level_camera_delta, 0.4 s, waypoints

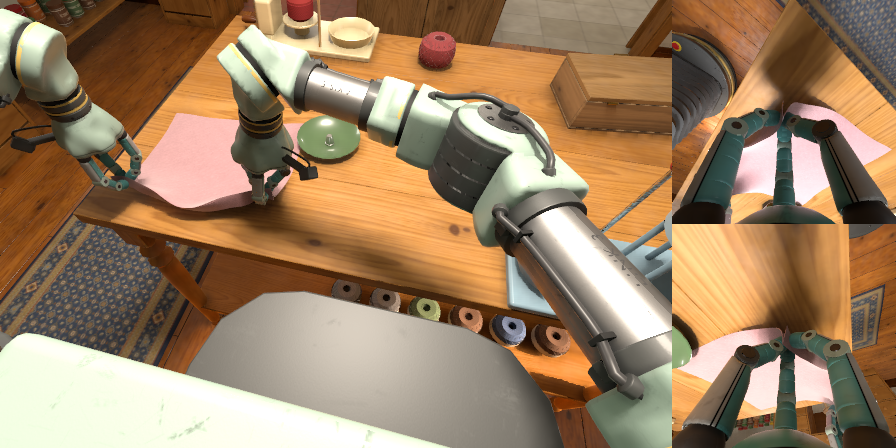R -125 473 396, -13 99 5, -91 -10 -41, 0, tips 0 -2 147, 12 8 146, -3 7 149. L -389 476 424, 0 100 1, -81 0 59, 0, tips 0 3 146, 9 -7 146, -7 -3 146. Camera 1333, 0 83 56, 100 0 0

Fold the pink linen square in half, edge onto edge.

R486477428500500500547t500531475i466480469m537473458 L485476428500500500541t500471478i466521467m534519467
